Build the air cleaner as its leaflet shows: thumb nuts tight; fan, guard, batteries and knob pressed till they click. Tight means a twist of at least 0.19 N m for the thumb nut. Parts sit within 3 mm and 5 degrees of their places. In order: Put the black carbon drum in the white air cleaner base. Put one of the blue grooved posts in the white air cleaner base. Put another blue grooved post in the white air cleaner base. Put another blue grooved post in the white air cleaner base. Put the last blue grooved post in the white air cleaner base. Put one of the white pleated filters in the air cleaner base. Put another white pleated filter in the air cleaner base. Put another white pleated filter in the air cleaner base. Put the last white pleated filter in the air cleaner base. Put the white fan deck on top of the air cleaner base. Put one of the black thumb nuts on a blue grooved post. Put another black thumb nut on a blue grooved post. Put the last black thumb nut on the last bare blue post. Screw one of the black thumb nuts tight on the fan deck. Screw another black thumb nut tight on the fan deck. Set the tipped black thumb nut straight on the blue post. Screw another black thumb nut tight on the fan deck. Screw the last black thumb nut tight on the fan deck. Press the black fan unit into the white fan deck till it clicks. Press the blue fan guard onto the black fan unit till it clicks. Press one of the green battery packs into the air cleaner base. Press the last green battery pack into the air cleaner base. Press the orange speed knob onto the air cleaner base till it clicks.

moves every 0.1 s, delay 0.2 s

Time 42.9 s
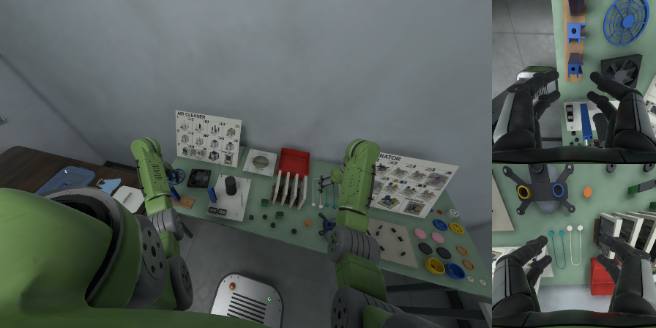C552 R592671342500600500404500528078t518453646i518547647m482547647r482453647e564625272 L405680355500600500526500596046t518531646i518469647m482469647r482531646e436626285 E516552

hold
L500511499
L500522499
L500526499
L500521500
L500513499
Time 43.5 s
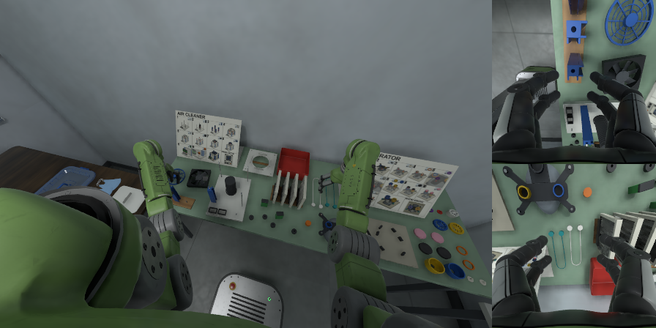C552 R592671342500600500404500528078t518453646i518547647m482547647r482453647e564625272 L405686355500600499526500596046t518531646i518469647m482469647r482531646e436629285 E516552

hold
hold
hold
Lt500498501i500503500m500503500r500497500
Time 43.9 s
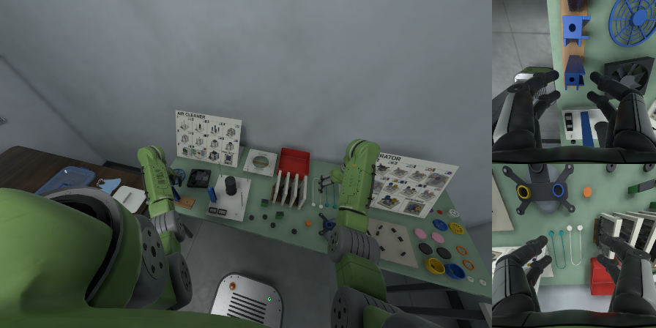C552 R592671342500600500404500528078t518453646i518547647m482547647r482453647e564625272 L405691355500600500526500596046t518531646i518469647m482469647r482531646e437630285 E516552

Lt500496501i500506500m500505500r500495500
Lt500496500m500505500
Lt500494500i500506500m500505500r500495500
L500499499t500494500i500506500m500505500r500495500
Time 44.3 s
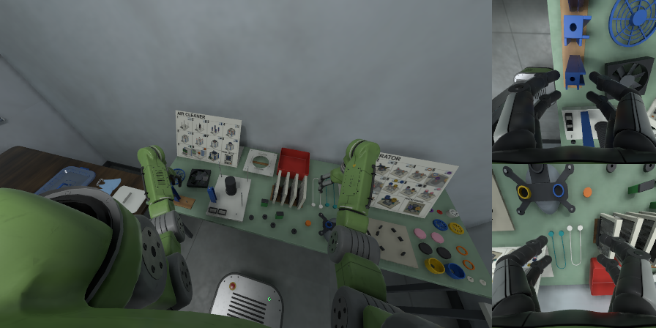C552 R592671342500600500404500528078t518453646i518547647m482547647r482453647e564625272 L405691355500600500526500596039t518529647i518473647m482473647r482527646e437630285 E516552

Lt500495500i500506500m500505500r500495500
Lt500495500i500506500m500505500r500495500
Lt500495500i500506500m500505500r500495500
Lt500495500i500506500m500505500r500495500
